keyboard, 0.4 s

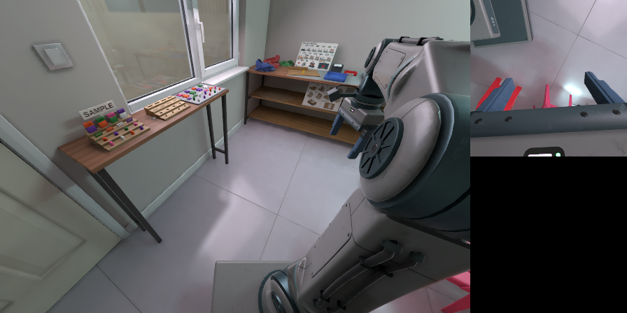R 336 294 393, 0 100 0, 2 0 100, 110. Base. Head 0 42. Camera 1318, 0 67 74, 100 0 0

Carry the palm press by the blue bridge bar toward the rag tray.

B 119 -10 -10.0
